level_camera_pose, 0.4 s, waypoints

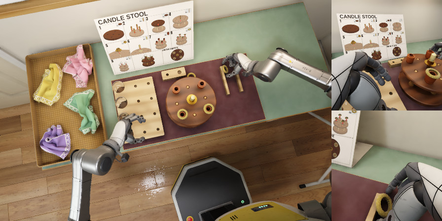R 309 1057 406, -44 89 -11, -18 4 98, 37, tips 13 14 134, 16 87 136, 7 47 80, -11 44 71. L -94 895 82, 61 79 6, 10 0 -99, 55, tips 13 -15 134, 26 -86 135, 7 -86 136, -11 -43 71. Base. Camera 1087, 0 98 18, 100 0 0
R577764351456589489482504598037t500500500i500500500m500500500r500500500 L476724270561579506510500401055t500500500i500500500m500500500r500500500 B500500500

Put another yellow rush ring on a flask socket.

R577764351456589489482504598030t501505500i500495500r500500499 Lt499500500i500501500r500499500
